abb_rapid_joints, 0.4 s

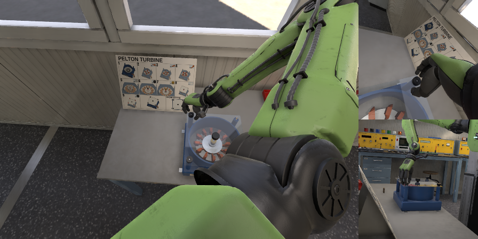R joints -54 112 126 -32 108, 390 -328 175, -3 1 -100, 100 9 -3, 40, tips 15 19 124, 23 74 125, 6 74 125, -10 40 66. Torso joints 750. Base. Head -37 57. Camera 106 -42 751, 43 -33 -84, -61 -80 0
MoveAbsJ [-53.5,111.5,125.8,-32.2,107.9], vmax, fine, tool0;
g_MoveTo 39.9;
Set_thumb [15.1,19.3,124.0];
Set_index [23.5,74.1,125.4];
Set_middle [5.8,74.4,125.3];
Set_ring [-10.0,40.4,65.7];
Set_torso [749.9];
Set_base [0.0,0.0,0.0];
Set_head [-37.3,57.3];

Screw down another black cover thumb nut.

MoveAbsJ [-50.7,105.6,122.2,-20.7,88.8], vmax, fine, tool0;
Set_thumb [15.3,18.8,124.0];
Set_index [23.5,74.5,125.4];
Set_middle [5.8,74.5,125.2];
Set_ring [-10.0,40.4,65.8];
Set_torso [748.0];
Set_base [-0.2,0.0,0.0];
